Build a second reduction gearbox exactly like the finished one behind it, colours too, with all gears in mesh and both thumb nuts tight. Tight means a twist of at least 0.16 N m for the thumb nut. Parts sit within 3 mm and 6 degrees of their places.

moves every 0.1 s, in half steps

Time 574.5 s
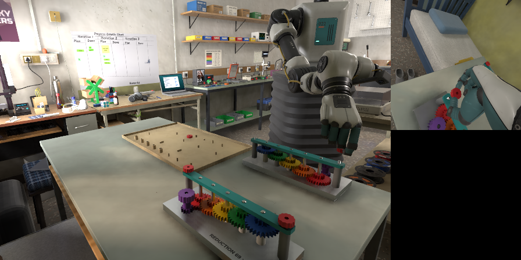C518 R586563381500600500472500404011t518529606i518564608m506545564r490543556l478542551e603529482

R502498504
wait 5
R502496504
hold
R502496504
hold
hold
R502498504
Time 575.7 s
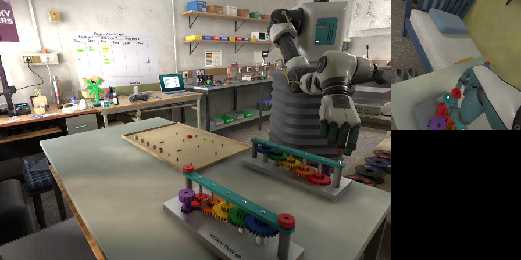C518 R586563382500600500472500404011t518529606i518564608m506545564r490543556l478542551e603530483

R502502504
R503506503501500502500
R503510503
R503512503
R502514504499500503500
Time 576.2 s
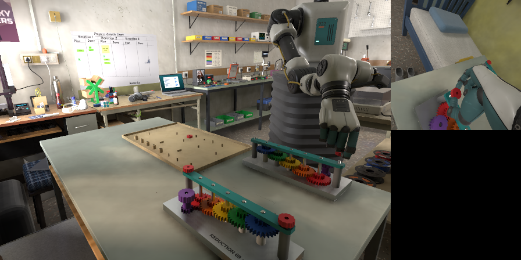C518 R586566382499600501472501404011t518529606i518564608m506545564r490543556l478542551e604530483

R502508504
R502504504
R502498504500500500500
R501498502
hold
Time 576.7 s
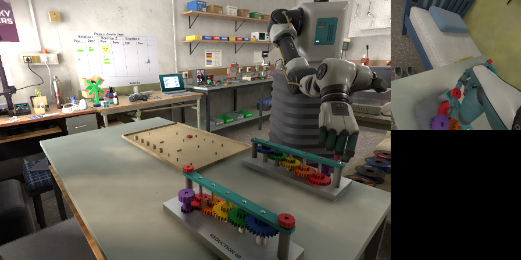C518 R586568382498600500472500404011t518529606i518564608m506545564r490543556l478542551e604531484

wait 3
R503498503
hold
hold
R501498502
hold
hold
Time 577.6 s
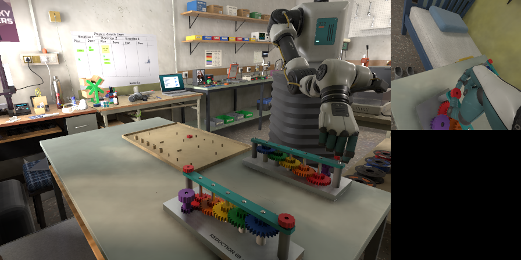C518 R586568382498600500472500404011t518529606i518564608m506545564r490543556l478542551e604531484

R503498501
hold
R503500503
hold
R502500504
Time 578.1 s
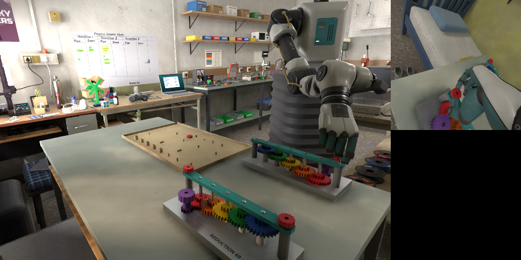C518 R586569383499600501472500404011t518529606i518564608m506545564r490543556l478542551e604531484

hold
R503498501
hold
R503500501
hold
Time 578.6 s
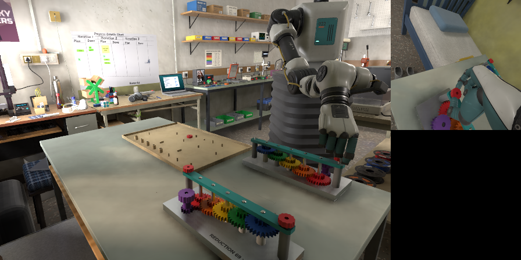C518 R586569382498600500472500404011t517529606i518564608m506545564r490543556l478542551e604531484

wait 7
Rt501504498
Rt500502499i500499499m500500501r500500501l500500501
Rt500498500i500505500m500500502r500499502l500499502
Rt499497500i502505500m500500503r500499503
Rt494498500i506502500m500500503l501499502
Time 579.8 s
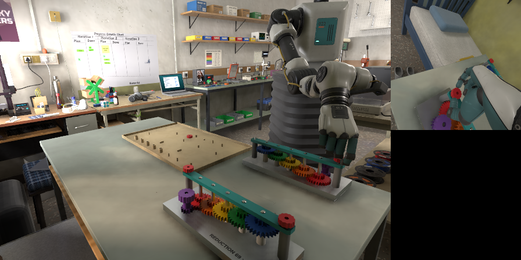C518 R586569382499600500472500404015t517527606i519568608m506545566r490542559l478541553e604531484

Rt489501500i510498500r500500502
Rt487503500i511495500m500500502l501500502
Rt491504500i507495500r500500501
Rt498505499i502494499m500500502r500500501
Rt503507499i497493498r500500501
